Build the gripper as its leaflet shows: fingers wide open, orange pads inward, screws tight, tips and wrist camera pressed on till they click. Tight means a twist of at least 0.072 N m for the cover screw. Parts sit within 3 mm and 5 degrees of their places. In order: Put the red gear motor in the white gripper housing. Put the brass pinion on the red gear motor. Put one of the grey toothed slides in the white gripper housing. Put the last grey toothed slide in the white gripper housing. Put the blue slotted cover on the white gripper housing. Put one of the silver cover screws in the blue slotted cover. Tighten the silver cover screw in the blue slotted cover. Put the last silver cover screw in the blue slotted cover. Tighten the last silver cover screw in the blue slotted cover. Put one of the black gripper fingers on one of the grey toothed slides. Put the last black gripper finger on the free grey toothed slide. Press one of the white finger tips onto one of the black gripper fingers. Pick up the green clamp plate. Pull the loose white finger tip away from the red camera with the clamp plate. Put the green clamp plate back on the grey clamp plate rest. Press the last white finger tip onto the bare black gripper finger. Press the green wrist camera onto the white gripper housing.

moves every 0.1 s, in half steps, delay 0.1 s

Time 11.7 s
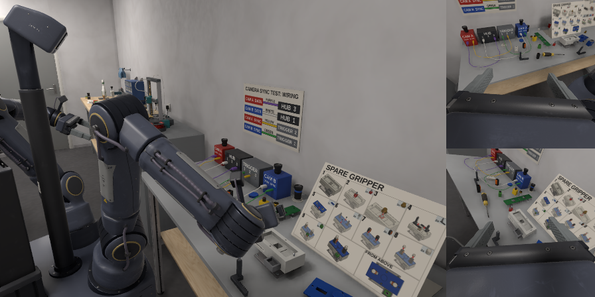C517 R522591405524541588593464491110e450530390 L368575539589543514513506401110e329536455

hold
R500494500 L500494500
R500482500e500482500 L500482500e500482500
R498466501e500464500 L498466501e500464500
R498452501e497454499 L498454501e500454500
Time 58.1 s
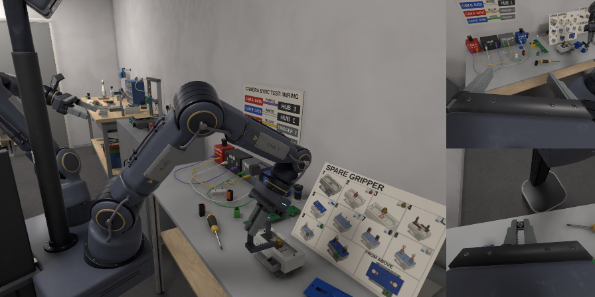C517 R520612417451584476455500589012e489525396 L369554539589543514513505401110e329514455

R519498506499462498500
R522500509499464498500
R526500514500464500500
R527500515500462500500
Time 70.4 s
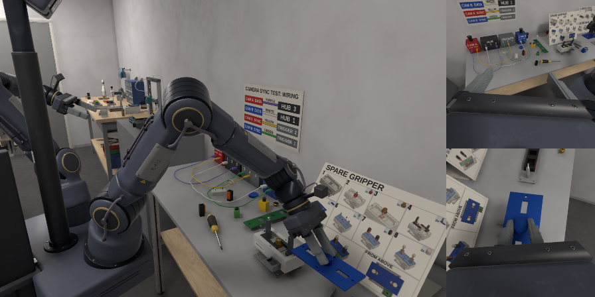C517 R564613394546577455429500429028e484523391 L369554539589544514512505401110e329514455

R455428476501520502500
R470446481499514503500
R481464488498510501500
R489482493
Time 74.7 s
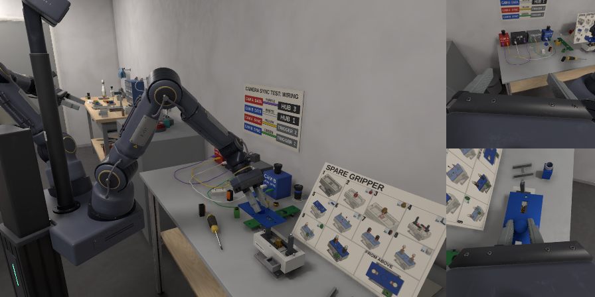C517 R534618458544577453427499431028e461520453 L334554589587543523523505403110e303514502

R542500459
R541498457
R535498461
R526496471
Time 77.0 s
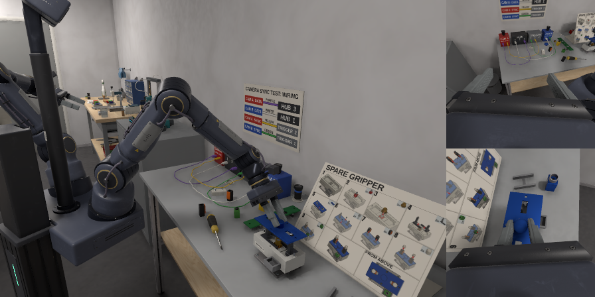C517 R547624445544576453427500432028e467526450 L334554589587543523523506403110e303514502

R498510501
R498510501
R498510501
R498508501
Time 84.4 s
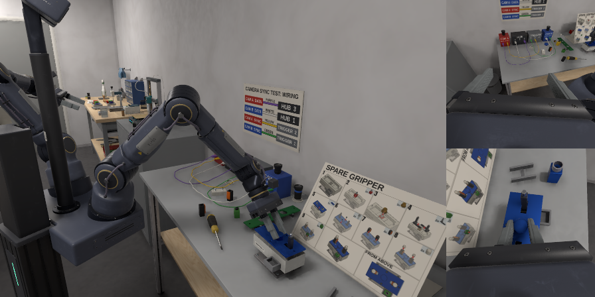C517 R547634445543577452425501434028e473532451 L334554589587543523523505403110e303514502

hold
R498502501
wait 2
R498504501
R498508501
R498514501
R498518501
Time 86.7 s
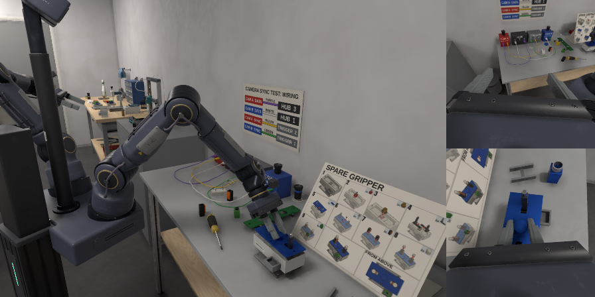C517 R547634445543577452425500434028e473532451 L334554589587543523522506403110e303514502

R496500501
R496500500
R497500497
R499500496
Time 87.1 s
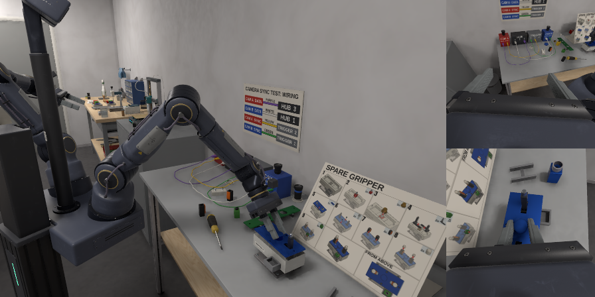C517 R547634445543577452425501434028e473532451 L334554589587543523523505403110e303514502

R501500497
R504500499
R503500501
R500496504
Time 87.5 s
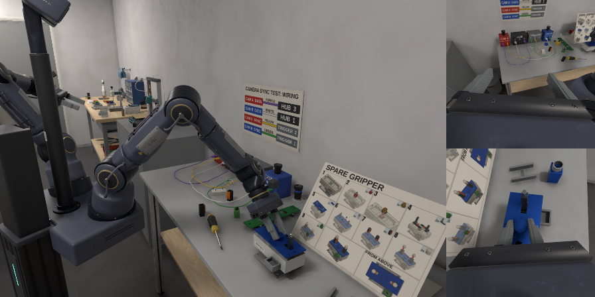C517 R547635445543577452425500434028e473532451 L334554589587543523523505403110e303514502

hold
R499496503
R498496501
hold
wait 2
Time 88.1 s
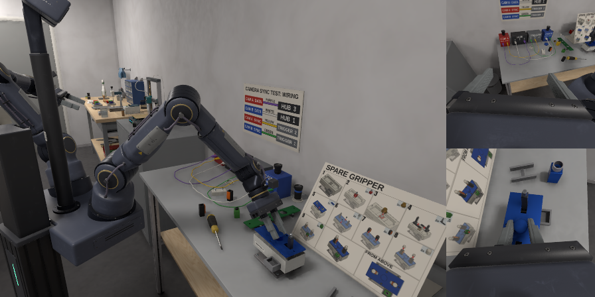C517 R547634445543577452425501434028e473532451 L334554589587543523523506403110e303514502

R497500499
R497506499
R498510501
R500510500
R498510501
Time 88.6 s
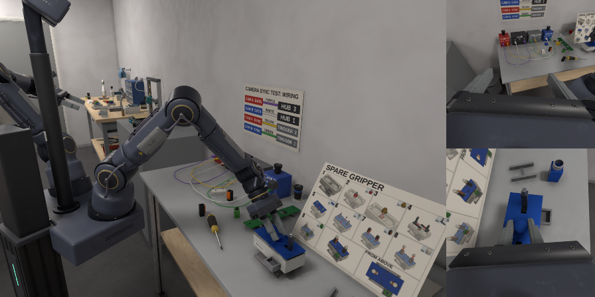C517 R547636445543577452425501434028e474532452 L334554589587543523523506403110e303514502

R498510501
R498498501
hold
hold
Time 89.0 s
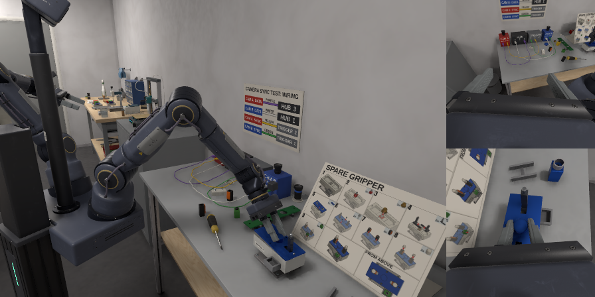C517 R547636445543577452425501434028e474533452 L334554589587543523523505403110e303514502

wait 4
R498496501
hold
R498500501
R498504501
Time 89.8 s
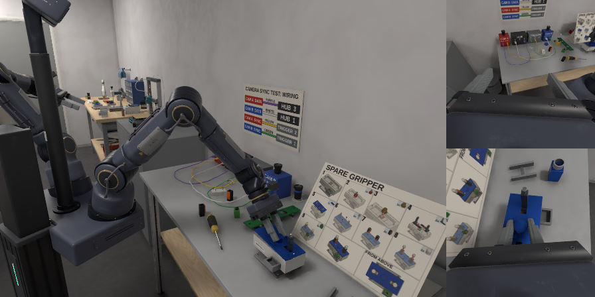C517 R547636445543577452425501434028e474533452 L334554589587544523523506403110e303514502

R498510501
R498498501500500500500
hold
hold
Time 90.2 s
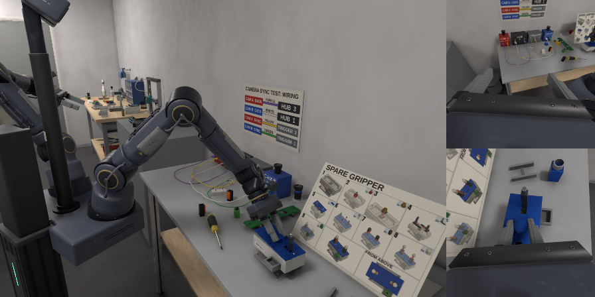C517 R547636445543576452425501434028e474533452 L334554589587543523523506403110e303514502

hold
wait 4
R499496498
R499498498
R499502498
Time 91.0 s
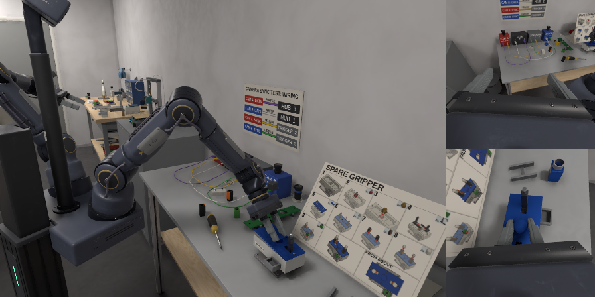C517 R547636445543577452425501434028e474533452 L334554589587543523523506403110e303514502

R498506501
R498512501
R500498500
hold
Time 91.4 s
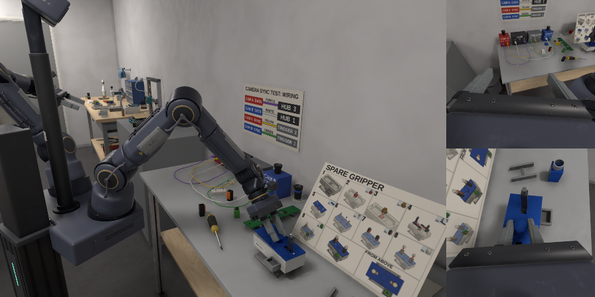C517 R547636445544576452425501434028e475533452 L334554589587543523523505403110e303514502

hold
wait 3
R497500499
R496502500
R497502499501498502500
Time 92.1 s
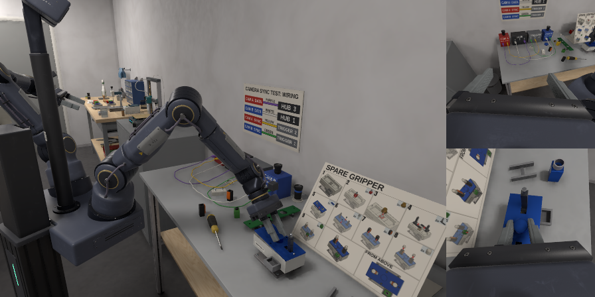C517 R547636445543577452425501434028e474533452 L334554589587543523523506403110e303514502

R497502497501498502500
R499502498
R501500497
R502498499
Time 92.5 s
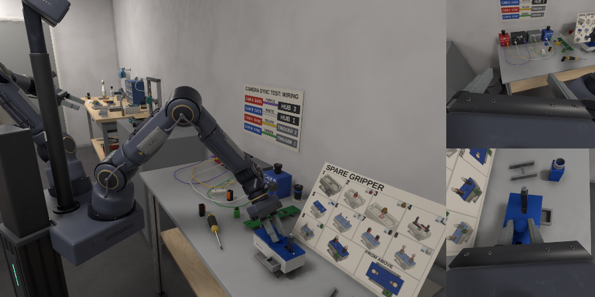C517 R547637445543577453426501433028e474533452 L334554589587543523523505403110e303514502

R503498501
hold
R501498502499502498500
R499498503
R496498501
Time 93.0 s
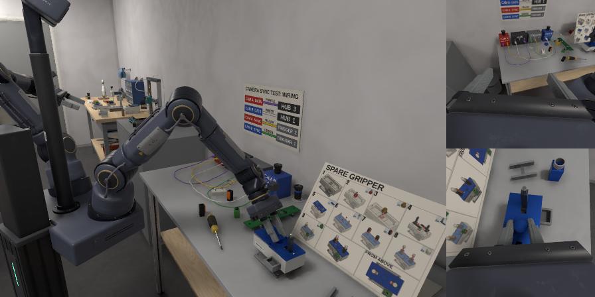C517 R547637445543577453426500433028e474533452 L334554589587543523522506403110e303514502

R497498499502502499500
R499498496
R500498496500502500500
R503498497
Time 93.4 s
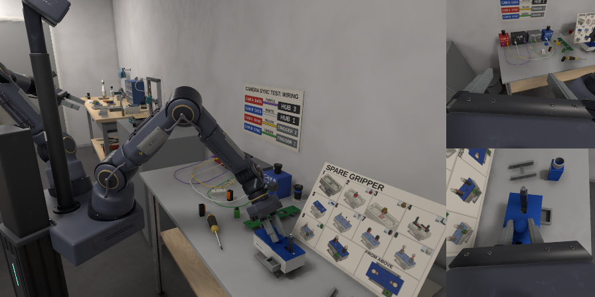C517 R547637445543577453425501434028e474533452 L334554589587543523523505403110e303514502

R504498499500500500500
R504498500
hold
R500498500
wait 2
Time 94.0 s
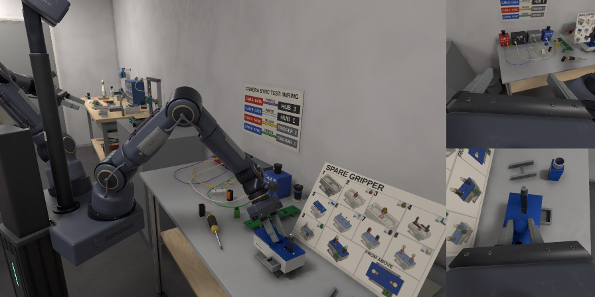C517 R547637445542577453425501434028e474533452 L334554589587543523522505403110e303514502

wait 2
R500502500
R500506500
R500508500
R500506500
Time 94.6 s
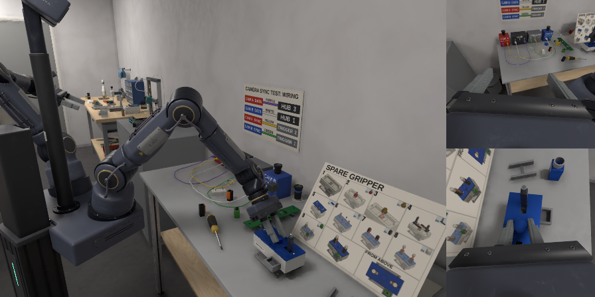C517 R547637445543577452425500434028e475533452 L334554589587543523523505403110e303514502

hold
hold
R500498500
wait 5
R500500500500500500514
R502500499500500500513
hold
hold
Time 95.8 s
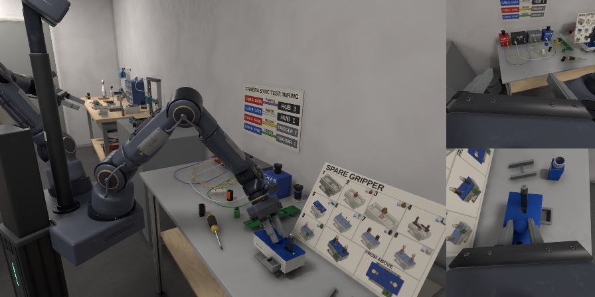C517 R547637445542577452425500434028e475533452 L334554589587543523523505403110e303514502

R497500499
hold
hold
hold
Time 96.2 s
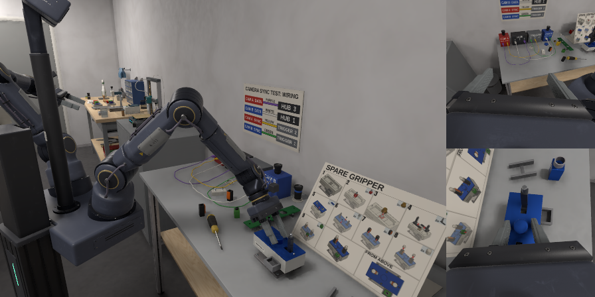C517 R547638445542577452425500434041e475533452 L334554589587543523523505403110e303514502

R498478501
R497454503502500499525
R492434520503504501500
R484430538503512503500
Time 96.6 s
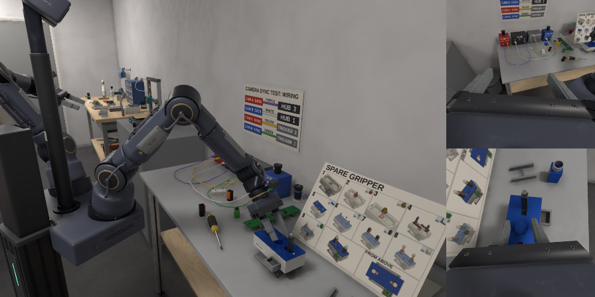C517 R547633445543577453425501434041e472531452 L335554589587544523523506403110e303514502

R475450569508520505500
R466476592512528508500
R460492605515530511500
R460494609515532511500
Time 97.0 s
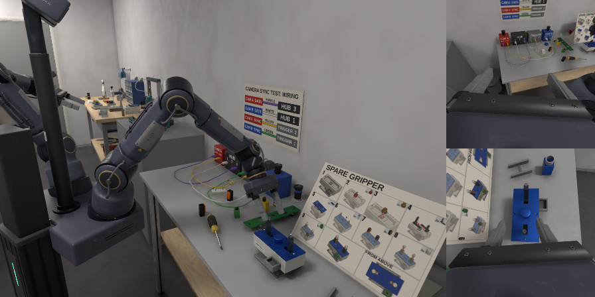C517 R542623458533581452417501444066e469527456 L334554589587543523523506403110e303514502

R458494610516532509500e523516528
R460494609515532507500e524518530
R460494609517532506500e523518532
R459496607517532504500
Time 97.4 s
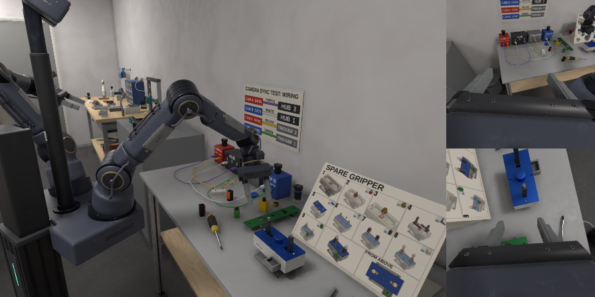C517 R534622481517588456406501465066e474530462 L334554589587543523523506403110e303514502

R458498610517532504500
R459498607517532504500
R460500609518532502500
R459502607518532502500
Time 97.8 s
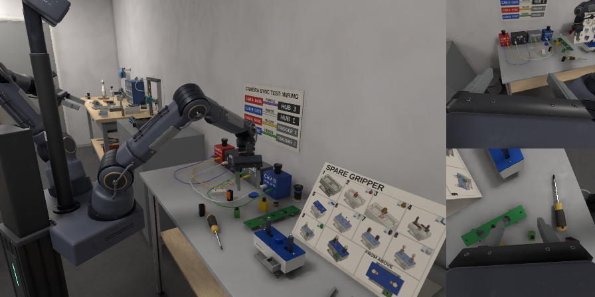C517 R525621504504593465401500488066e478533470 L334554589587544523523505403110e303514502

R458502610519532499500
R458504610519532499500e511518536
R458508610518530497500
R459512607518532497500
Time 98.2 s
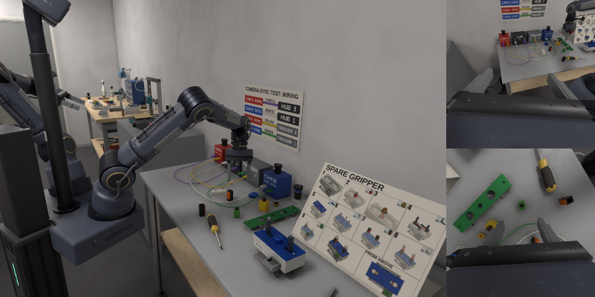C517 R516622527498597477401500511066e480536479 L334554589587544523523505403110e303514502

R460518605518530496500
R461526602518530496500
R462538598517528494500
R464550592515528494500
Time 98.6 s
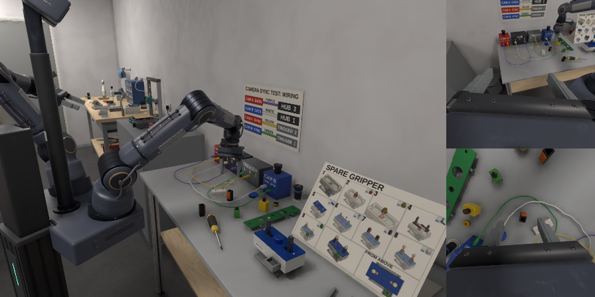C517 R508626550496599489406500533066e481540489 L334554589587544523523505403110e303514502

R472552574511522496500
R477552560511518496500
R485542535507510495500
R491532516503506497500e507520512
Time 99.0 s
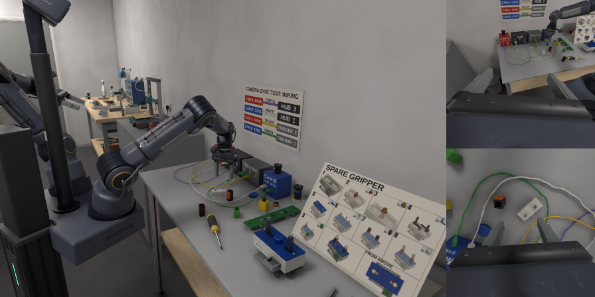C517 R502637567499600499413499549066e481546500 L334554590587544523523505403110e303514502

R498516505502502499500e507514502
hold
hold
hold
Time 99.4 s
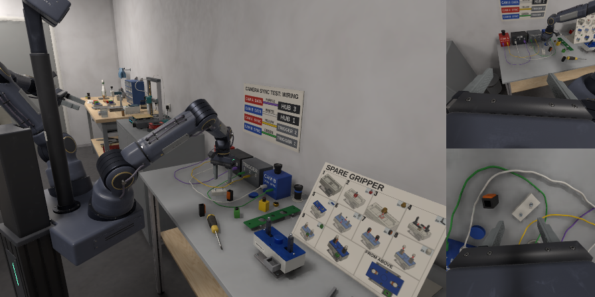C517 R501641569500600500414500551066e482548502 L334554589587543523523505403110e303514502

hold
R497508499500500500460
R497520497500500500460
R497532497500500500460
R499536496
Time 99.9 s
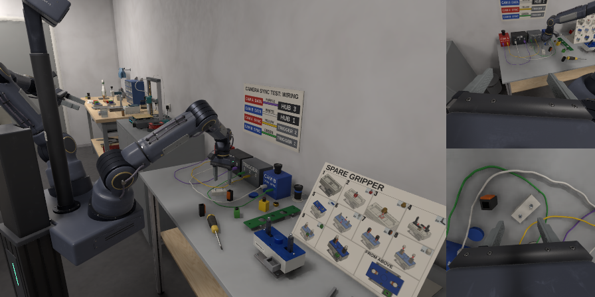C517 R501644569500600500414500551066e482549502 L334554589587544523523505403110e303514502

R499532496500500500460
R499524498500500500473
R499516498
R499510498
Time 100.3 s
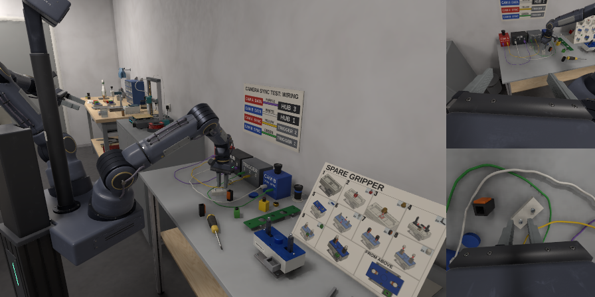C517 R500651569499600500414499551026e483553504 L334554589587543523523505403110e303514502

R499504498
hold
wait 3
R499498498502500499478
hold
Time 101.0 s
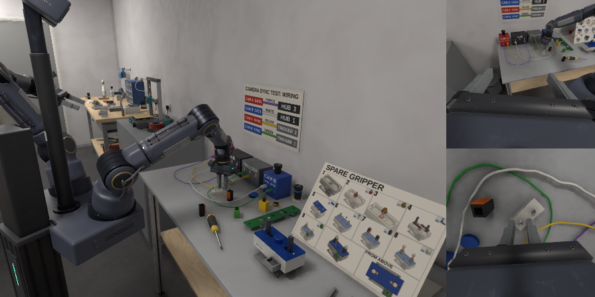C517 R501652569499600500414499551023e483553504 L334554589587543523523505403110e303514502

hold
hold
hold
hold
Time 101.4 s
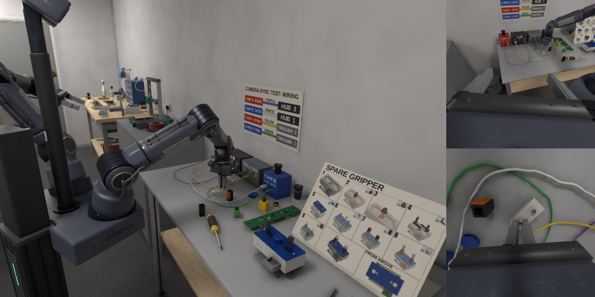C517 R501652569500600501414499551008e483553504 L334554589587543523523505403110e303514502

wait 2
R499480498
R500456496
R502428489
R508414480
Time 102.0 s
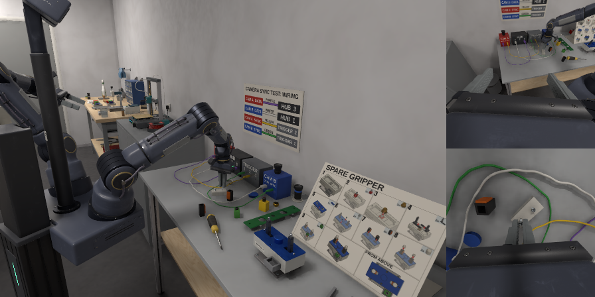C517 R501648569500600501414499551008e483551502 L334554589587544523522505403110e303514502

R517410466
R529414453498500501500
R545434436e499472445
R557452425e504482441
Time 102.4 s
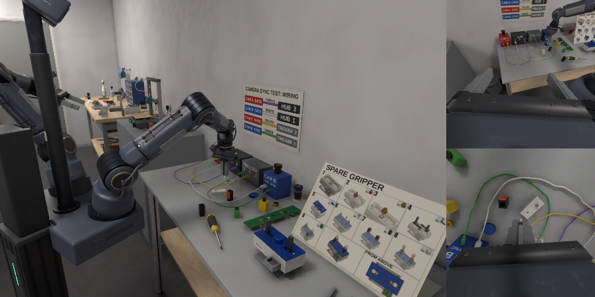C517 R505630562500600501414500551008e480541494 L334554589587543523522505403110e303514502

R567470417e504488443
R568480415e505492449
R566488413e505498451
R565490412
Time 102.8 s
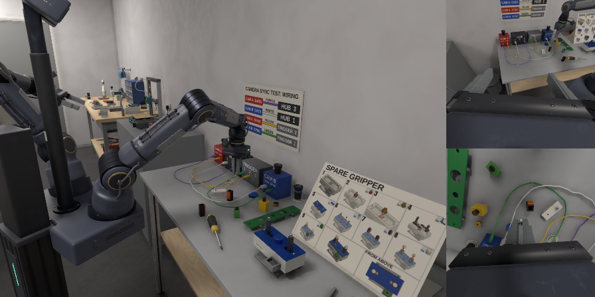C517 R518623546499600500414499551008e481538482 L334554589587543523522505403110e303514502

R561494407
R554496405
R548498401
R541500399
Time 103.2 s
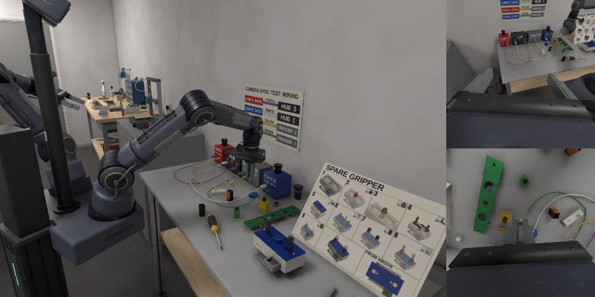C517 R531621527499600500414499551008e481538472 L334554589587543523522505403110e303514502

R534500398
R529502395
R523502391
R518504393e490498450
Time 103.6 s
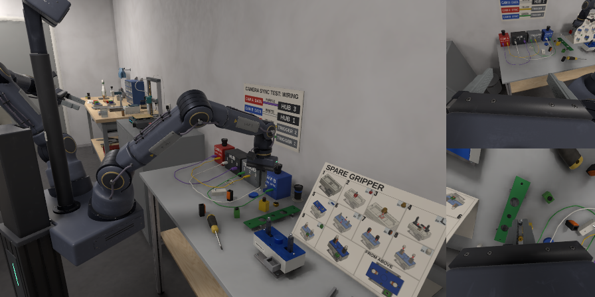C517 R539622505500600500414500551008e480536463 L334554589587543523522505403110e303514502

R516506394e490500450
R517508391
R518508395
R520512392
